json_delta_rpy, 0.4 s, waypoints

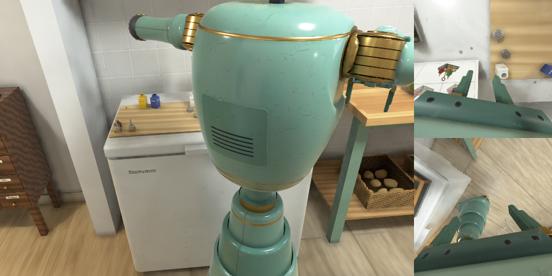R 354 -210 200, 0 0 -100, 0 -100 0, 110. L 365 466 145, 0 -1 -100, -40 92 -1, 45. Base. Camera -722 -341 673, 68 51 -52, 58 -81 -4

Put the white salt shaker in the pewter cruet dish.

{"right": {"position": {"x": 0.3, "y": -0.1, "z": -0.1}}, "left": {"position": {"x": -16.5, "y": 63.6, "z": -36.7}, "rotation": {"roll": 0.6, "pitch": 0.1, "yaw": 18.1}}, "base": {"forward": 0.0, "left": -0.1, "turn_left": 0.0}}
